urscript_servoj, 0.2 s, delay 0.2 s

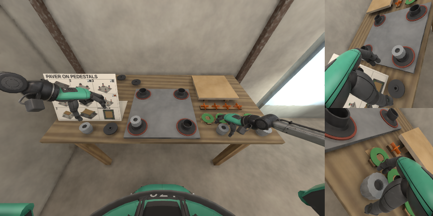R joints 38 79 -67 100 76 -24 -3, 441 -360 29, 0 0 -100, 91 42 0, 84, tips 15 -3 125, 24 96 126, 6 97 125, -10 40 66, -21 40 59. L joints 94 94 -95 123 100 -50 -21, 401 298 232, 0 0 -100, -71 70 0, 84, tips 15 2 124, 23 -96 126, 6 -96 125, -10 -40 66, -21 -39 59. Torso joints 310. Base. Head 0 45. Camera 108 0 586, 66 0 -75, 0 -100 0
servoj([0.6555, 1.3830, -1.1657, 1.7499, 1.3257, -0.4140, -0.0554]) # right
rq_move(31) # right
set_thumb([0.015, -0.003, 0.125]) # right
set_index([0.024, 0.096, 0.126]) # right
set_middle([0.006, 0.097, 0.125]) # right
set_ring([-0.010, 0.040, 0.066]) # right
set_little([-0.021, 0.040, 0.059]) # right
servoj([1.6413, 1.6442, -1.6654, 2.1460, 1.7392, -0.8795, -0.3582]) # left
rq_move(33) # left
set_thumb([0.015, 0.002, 0.124]) # left
set_index([0.023, -0.096, 0.126]) # left
set_middle([0.006, -0.096, 0.125]) # left
set_ring([-0.010, -0.040, 0.066]) # left
set_little([-0.021, -0.039, 0.059]) # left
set_torso([0.310])
set_base([0.000, 0.000, 0.0000])
set_head([-0.0011, 0.7851])

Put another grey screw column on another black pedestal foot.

rq_move(54) # right
set_thumb([0.015, 0.001, 0.125]) # right
set_index([0.024, 0.092, 0.126]) # right
set_middle([0.006, 0.092, 0.125]) # right
set_ring([-0.010, 0.040, 0.065]) # right
rq_move(32) # left
set_thumb([0.015, 0.003, 0.124]) # left
set_middle([0.006, -0.097, 0.125]) # left
set_base([0.000, 0.000, 0.0005])
